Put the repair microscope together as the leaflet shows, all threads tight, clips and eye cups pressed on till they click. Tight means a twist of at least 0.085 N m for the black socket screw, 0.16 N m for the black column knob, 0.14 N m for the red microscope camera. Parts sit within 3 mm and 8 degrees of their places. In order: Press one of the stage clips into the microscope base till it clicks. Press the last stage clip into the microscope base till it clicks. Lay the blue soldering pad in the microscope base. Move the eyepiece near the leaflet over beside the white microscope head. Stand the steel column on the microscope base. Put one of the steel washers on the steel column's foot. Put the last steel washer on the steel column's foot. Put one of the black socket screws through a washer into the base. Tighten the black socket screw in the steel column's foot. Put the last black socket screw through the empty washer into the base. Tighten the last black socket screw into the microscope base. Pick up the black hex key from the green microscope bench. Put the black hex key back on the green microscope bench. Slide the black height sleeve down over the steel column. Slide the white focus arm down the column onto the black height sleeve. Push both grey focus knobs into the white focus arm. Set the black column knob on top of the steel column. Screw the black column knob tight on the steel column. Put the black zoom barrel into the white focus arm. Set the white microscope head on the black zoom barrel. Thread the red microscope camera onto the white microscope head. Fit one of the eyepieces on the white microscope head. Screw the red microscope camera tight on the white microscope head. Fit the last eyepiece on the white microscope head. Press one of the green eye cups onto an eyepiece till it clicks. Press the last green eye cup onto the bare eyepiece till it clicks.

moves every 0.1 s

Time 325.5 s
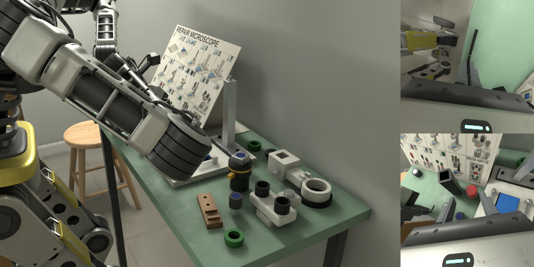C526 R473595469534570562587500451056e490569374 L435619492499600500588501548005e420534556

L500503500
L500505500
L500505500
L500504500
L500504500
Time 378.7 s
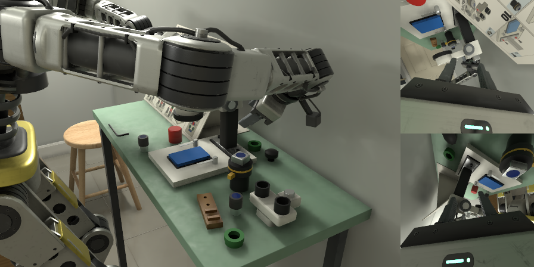C526 R526585442458568560458545421050e498534359 L491571480566541437573445541050e402537562

R508505497496487491500 L485489506
R508505497497487490500 L487489506
R508505497497486490500 L488490505
R508505498497486490500 L492493504500501499500
R508506499497487491500 L495496502
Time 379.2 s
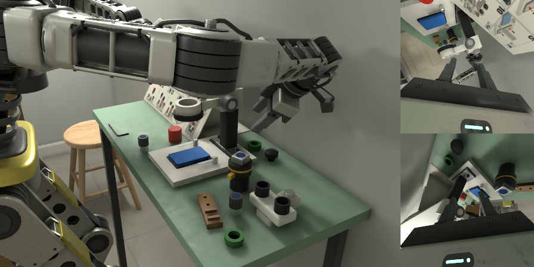C526 R530587440457578546485545412050e501533367 L484566483567541438572444540050e393533564

R507507500496487491500 L498498501500500500500
R507507501496487490500
R506508503497486490500 L500500500
R506508504497486490500
R506509504497487490500
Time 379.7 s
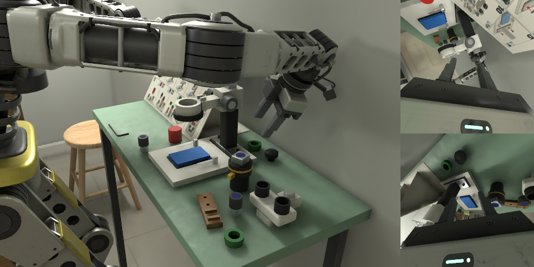C526 R534592441463588529519538410050e503532375 L484565483567541437572443540050e393532564

R506509504497487491500
R505509505497486491500e502495514
R506509506496486490500
R506509506496487490500
R506509505497487490500
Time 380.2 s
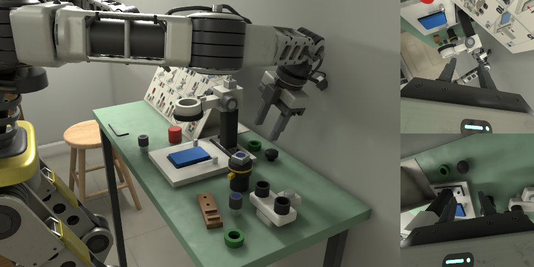C526 R537597444474595515548526416050e505531383 L483565483567541437572443540050e393532564

R506508505497487490500
R506508506497486491500
R506509506497486491500
R506509506497487491500
R506511507497488491500
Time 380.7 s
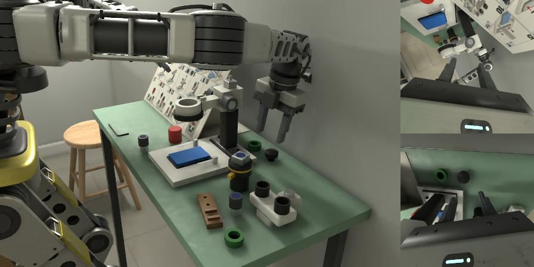C526 R540602447488599504571511431050e505531388 L484565483567541437572443540050e393532564

R506514510497489492500
R506517512498491493500
R506517512499493495500
R504513509499496497500
R503508506499498498500
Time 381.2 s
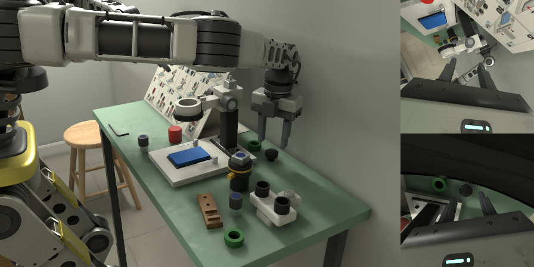C526 R543609452499600500581501442050e504534396 L484565483567541437572443540050e393532564

R501504503500499499500
hold
hold
R500501500500502500500
R501502500500504500500
